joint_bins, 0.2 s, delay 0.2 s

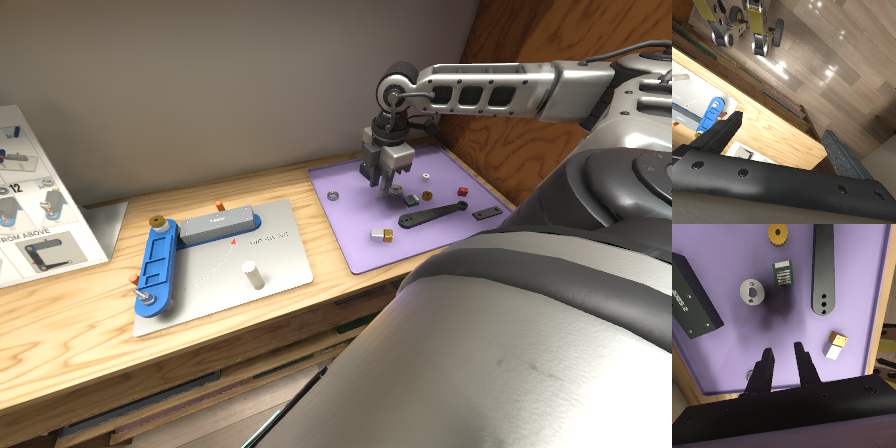R joints 95 89 -101 118 -93 84 135, 335 -400 78, 0 0 -100, -96 28 0, 29. L joints 3 126 27 112 135 -99 34, 300 310 353, 0 0 -100, 0 100 0, 110. Torso joints 365. Base. Head -42 50. Camera 97 -52 434, 48 -43 -77, -67 -74 0

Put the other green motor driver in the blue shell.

129 139 119 120 125 120 114 66 128 128 128 128 128 128 128 255 128 128 128 128 128 128
